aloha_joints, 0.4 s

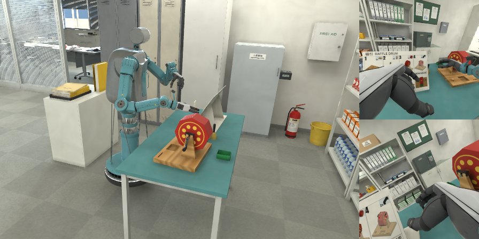R joints -1 36 14 109 40 -33 76, 544 -398 190, 71 60 -36, 64 -77 -1, 44, tips 15 17 124, 21 76 125, 4 76 125. L joints 51 13 -52 122 38 -76 75, 405 -107 267, -20 -68 -71, -96 29 0, 47, tips 15 -4 125, 15 -89 125, 7 -44 75. Torso joints 299. Base. Camera 468 -2016 756, -1 93 -37, 100 3 4
[0.891, 0.222, -0.905, 2.126, 0.656, -1.318, 1.316, 0.49, 0.015, -0.004, 0.125, 0.015, -0.089, 0.125, 0.007, -0.044, 0.075, -0.012, 0.624, 0.249, 1.910, 0.695, -0.574, 1.318, 0.46, 0.015, 0.017, 0.124, 0.021, 0.076, 0.125, 0.004, 0.076, 0.125, 0.299, 0.000, 0.000, 0.000]

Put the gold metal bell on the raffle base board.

[0.890, 0.222, -0.905, 2.125, 0.657, -1.317, 1.315, 0.49, 0.015, -0.004, 0.125, 0.015, -0.089, 0.125, 0.007, -0.044, 0.075, 0.177, 0.608, 0.082, 1.514, 0.720, -0.371, 1.195, 0.46, 0.015, 0.017, 0.124, 0.021, 0.076, 0.125, 0.004, 0.077, 0.125, 0.299, 0.000, 0.000, 0.000]
